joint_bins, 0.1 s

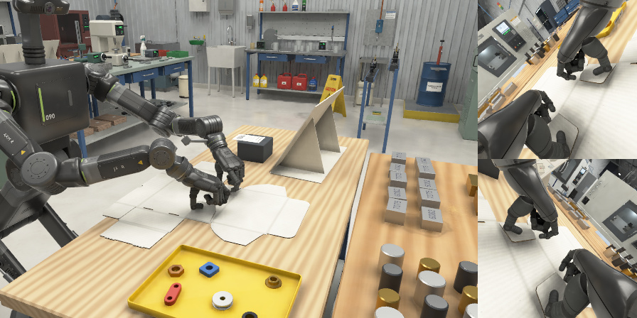R joints 62 11 -45 60 44 -58 0, 677 -54 14, 10 6 -99, 85 51 12, 25, tips 17 19 106, 17 75 108, 6 43 75, -10 40 67, -21 39 60. L joints 61 13 -44 62 44 -59 1, 675 71 14, 10 -6 -99, -87 49 -12, 25, tips 17 -19 106, 17 -75 107, 6 -44 74, -10 -40 66, -21 -39 60. Torso joints 283. Base. Camera 1115 -910 538, -36 86 -36, 92 38 1

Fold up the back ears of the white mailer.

130 130 129 131 129 123 129 66 128 128 128 128 128 128 128 128 128 128 128 128 128 128 128 130 130 129 132 129 123 129 66 128 128 128 128 128 128 128 128 128 128 128 128 128 128 128 128 128 128 128
